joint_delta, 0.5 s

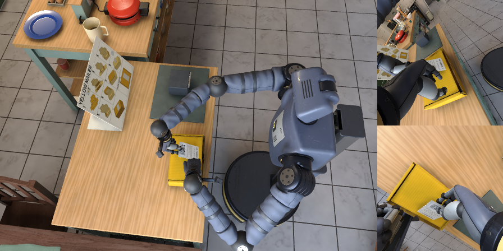R joints 87 -8 -91 41 98 -97 45, 528 71 993, -76 -7 -64, 64 6 -77, 0, tips 12 44 123, 24 53 125, 1 54 125, -10 43 56, -22 42 51. L joints 38 45 -29 114 86 -88 -34, 443 169 997, 0 0 -100, -13 99 0, 13, tips 15 -27 125, 15 -66 125, 6 -43 75, -10 -40 66, -21 -39 59. Torso joints 730. Base. Camera 398 551 2304, 8 -42 -90, -99 -12 -3

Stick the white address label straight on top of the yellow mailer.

R477499488499464549496500t506526487i496486494m504486493r500500500l501499501 L543402423483418510566500t500500500i500500500m500500500r500500500l500500500 B500500500
